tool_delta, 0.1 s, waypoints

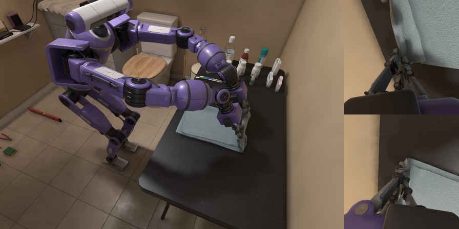R 326 737 570, 52 83 -21, -77 56 31, 0. L 391 734 724, 53 82 -21, -76 57 31, 2. Camera 833, 0 72 69, 100 0 0

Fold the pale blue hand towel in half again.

R501500563536501500500 L499501563536500500498
